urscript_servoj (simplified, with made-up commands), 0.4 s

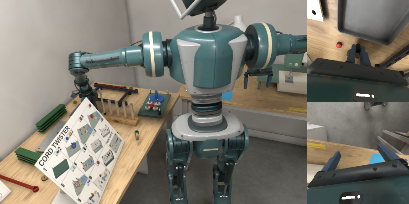R joints 68 88 -94 135 -110 72 -130, 273 -332 149, 0 0 -100, 0 100 0, 110. L joints 63 81 -105 70 113 -54 -126, 312 574 34, -5 -17 -98, 97 -25 0, 14. Torso joints 484. Base. Camera -903 210 869, 84 2 -55, -3 -100 -7
right: servoj([1.1799, 1.5368, -1.6455, 2.3585, -1.9223, 1.2572, -2.2626])
right: rq_move(0)
left: servoj([1.0916, 1.4171, -1.8405, 1.2296, 1.9718, -0.9492, -2.2009])
left: rq_move(222)
set_torso([0.484])
set_base([0.000, 0.000, 0.0000])

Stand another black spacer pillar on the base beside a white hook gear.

right: servoj([1.1800, 1.5356, -1.6453, 2.3572, -1.9215, 1.2576, -2.2629])
left: servoj([1.1860, 1.4611, -1.7595, 1.2714, 1.8865, -1.1060, -2.1367])
left: rq_move(228)
